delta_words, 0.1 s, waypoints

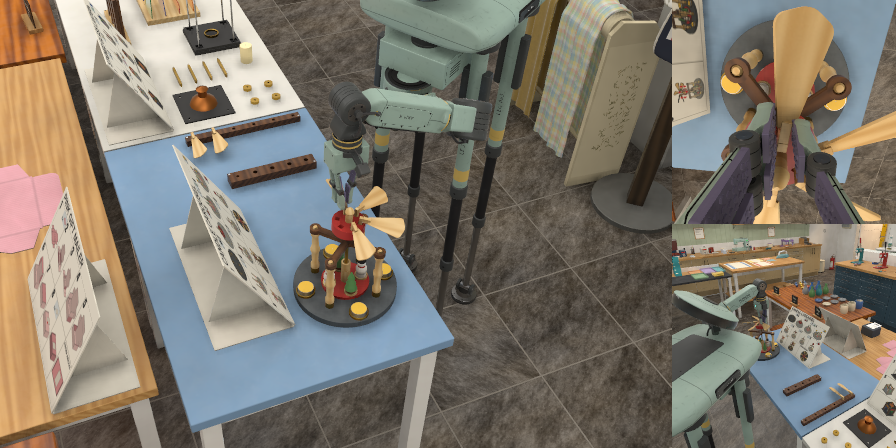R 44 1168 1294, -2 100 -4, 89 3 46, 12. Base. Camera 1430, 2 70 72, 100 -2 0

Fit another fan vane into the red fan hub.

R down 3 tipaway 1 cw 1 close 3 B500501500
